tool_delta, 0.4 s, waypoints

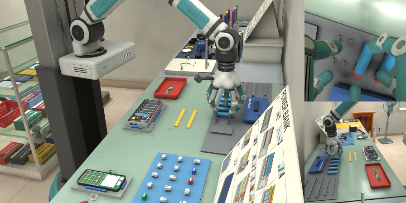R 230 532 1003, -2 100 -5, 82 4 57, 68, tips 0 -41 146, 40 -13 146, 25 34 146, -25 34 147, -40 -13 146. Base. Camera 1343, -3 44 90, 100 7 0

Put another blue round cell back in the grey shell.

R499501514500500500501t500501500i500499500m500500500r500500500l500500500 B500500500
